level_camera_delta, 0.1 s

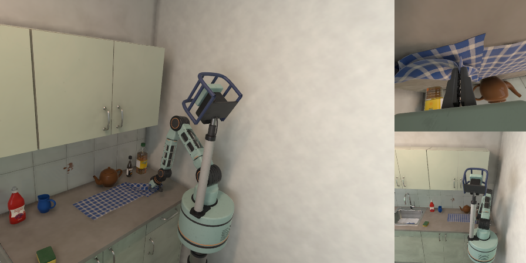R -227 1045 1620, -50 82 27, -53 -4 -85, 2. Camera 1982, 4 31 95, 99 -14 0

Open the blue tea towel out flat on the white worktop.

R499489504496507502501
